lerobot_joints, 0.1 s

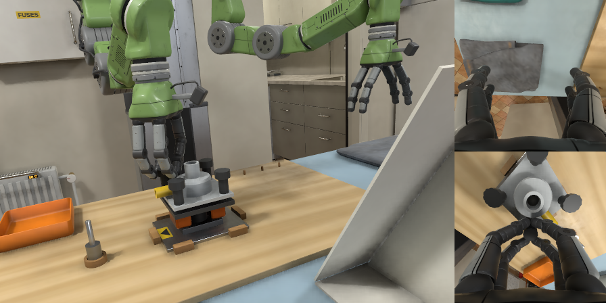R joints -3 1 51 61 120 148 163, 533 -174 114, 0 0 -100, 77 -64 0, 0, tips 18 -7 147, 18 9 147, -18 9 147, -18 -9 147. L joints 25 -9 77 44 122 145 -173, 478 386 153, 0 0 -100, 0 -100 0, 126, tips 18 74 147, 18 -74 147, -18 -74 147, -18 74 147. Torso joints 790. Base. Camera 1091 -290 280, -89 38 -25, 41 91 -9
{"right_j1.pos": -3.0, "right_j2.pos": 0.7, "right_j3.pos": 51.2, "right_j4.pos": 60.7, "right_j5.pos": 119.8, "right_j6.pos": 148.0, "right_j7.pos": 162.7, "right_grip.pos": 0, "right_thumb_x.pos": 18.4, "right_thumb_y.pos": -7.2, "right_thumb_z.pos": 146.8, "right_index_x.pos": 18.4, "right_index_y.pos": 8.7, "right_index_z.pos": 146.7, "right_middle_x.pos": -18.4, "right_middle_y.pos": 8.8, "right_middle_z.pos": 146.8, "right_ring_x.pos": -18.4, "right_ring_y.pos": -8.7, "right_ring_z.pos": 146.7, "left_j1.pos": 25.4, "left_j2.pos": -9.5, "left_j3.pos": 76.6, "left_j4.pos": 44.3, "left_j5.pos": 122.2, "left_j6.pos": 145.0, "left_j7.pos": -173.2, "left_grip.pos": 100, "left_thumb_x.pos": 18.4, "left_thumb_y.pos": 74.0, "left_thumb_z.pos": 146.6, "left_index_x.pos": 18.4, "left_index_y.pos": -74.1, "left_index_z.pos": 146.5, "left_middle_x.pos": -18.4, "left_middle_y.pos": -74.1, "left_middle_z.pos": 146.5, "left_ring_x.pos": -18.4, "left_ring_y.pos": 74.1, "left_ring_z.pos": 146.5, "t1.pos": 790.1, "forward.pos": 0.0, "left.pos": 0.0, "turn_left.pos": 0.0}

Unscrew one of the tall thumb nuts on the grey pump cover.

{"right_j1.pos": -3.0, "right_j2.pos": 0.7, "right_j3.pos": 51.2, "right_j4.pos": 60.7, "right_j5.pos": 119.8, "right_j6.pos": 148.0, "right_j7.pos": 162.7, "right_grip.pos": 0, "right_thumb_x.pos": 18.4, "right_thumb_y.pos": 0.3, "right_thumb_z.pos": 142.8, "right_index_x.pos": 18.4, "right_index_y.pos": -2.8, "right_index_z.pos": 141.8, "right_middle_x.pos": -18.4, "right_middle_y.pos": -2.7, "right_middle_z.pos": 141.8, "right_ring_x.pos": -18.4, "right_ring_y.pos": 2.8, "right_ring_z.pos": 141.8, "left_j1.pos": 25.4, "left_j2.pos": -9.5, "left_j3.pos": 76.6, "left_j4.pos": 44.3, "left_j5.pos": 122.2, "left_j6.pos": 145.0, "left_j7.pos": -173.2, "left_grip.pos": 100, "left_thumb_x.pos": 18.4, "left_thumb_y.pos": 74.0, "left_thumb_z.pos": 146.6, "left_index_x.pos": 18.4, "left_index_y.pos": -74.1, "left_index_z.pos": 146.5, "left_middle_x.pos": -18.4, "left_middle_y.pos": -74.1, "left_middle_z.pos": 146.5, "left_ring_x.pos": -18.4, "left_ring_y.pos": 74.1, "left_ring_z.pos": 146.5, "t1.pos": 790.1, "forward.pos": 0.0, "left.pos": 0.0, "turn_left.pos": 0.0}
